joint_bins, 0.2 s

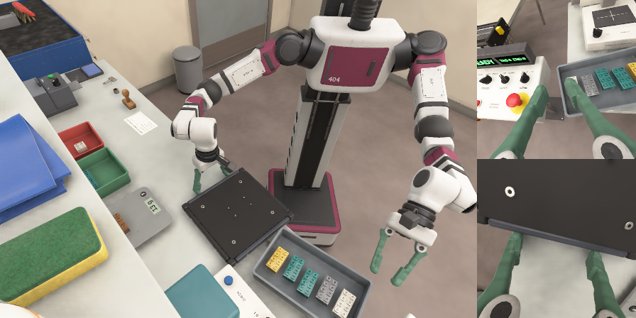R joints 19 62 80 -118 101 -46, 409 -432 22, 3 3 -100, 69 -73 0, 100. L joints 69 6 35 -147 51 -24, 719 -15 147, 69 -43 -59, -53 -85 0, 28. Torso joints 728. Camera 968 -316 758, -67 -4 -74, -6 100 1

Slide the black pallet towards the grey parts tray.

130 125 127 125 129 128 255 128 128 128 128 128 128 72 128
